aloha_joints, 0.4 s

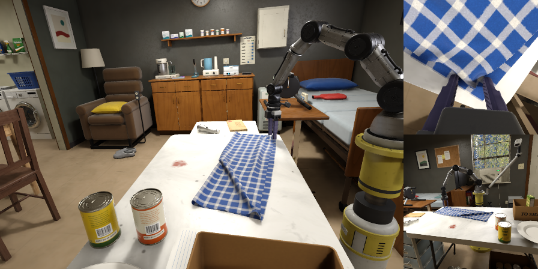R joints 53 41 20 85 0 33 -73, 286 -386 16, 0 0 -100, 34 -94 0, 35. Camera 476 694 419, 16 -93 -34, -99 -14 -6
[0.932, 0.724, 0.345, 1.492, -0.003, 0.583, -1.274, 0.44]

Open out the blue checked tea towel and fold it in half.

[0.932, 0.724, 0.345, 1.492, -0.003, 0.583, -1.274, 0.24]
